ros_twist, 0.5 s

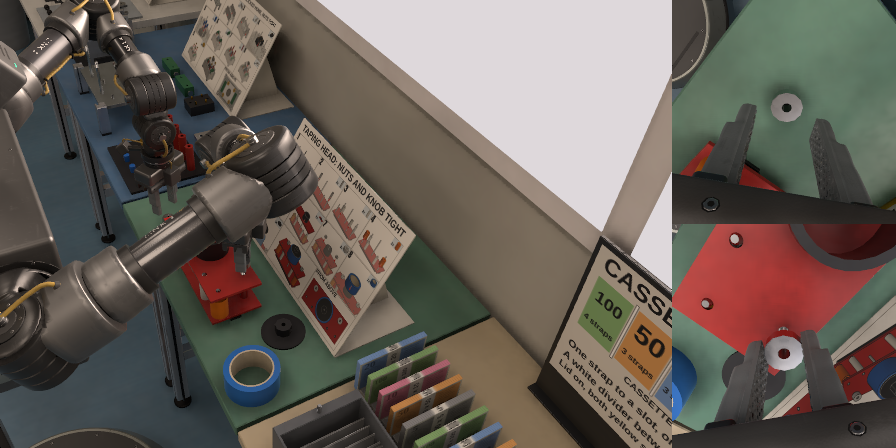R 458 -23 122, 0 0 -100, 60 80 -1, 26. L 396 283 59, 0 0 -100, 87 50 0, 42. Camera 105 -903 1064, 40 63 -66, 87 -49 6

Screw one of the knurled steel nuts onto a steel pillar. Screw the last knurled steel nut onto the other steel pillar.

right_twist: {linear: {x: 0.000, y: 0.000, z: -0.001}, angular: {x: 0.00, y: 0.00, z: 0.00}}
right_gripper: {position: 0.000}
left_twist: {linear: {x: 0.006, y: 0.000, z: -0.056}, angular: {x: 0.00, y: 0.00, z: 0.00}}
left_gripper: {position: 0.042}
